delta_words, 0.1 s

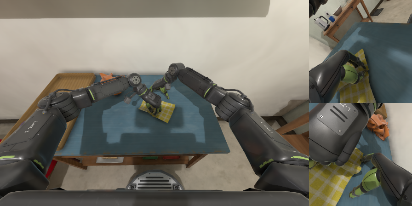R 32 548 490, 13 99 -4, -93 14 34, 96, tips 15 -10 124, 24 104 125, 6 106 125, -10 40 66, -22 39 59. L -3 552 370, 4 100 -1, -94 4 35, 0, tips 16 -40 123, 24 -54 125, 7 -53 125, -10 -43 56, -22 -42 51. Base. Head 0 51. Camera 1330, 0 78 62, 100 0 0

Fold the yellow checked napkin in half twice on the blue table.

R left 1 up 2 tipleft 1t500501501i500499501m501499500r500500499l500500500 L down 1t501484494i497509496m499508496r500500500l501500500 B500500500 E500499
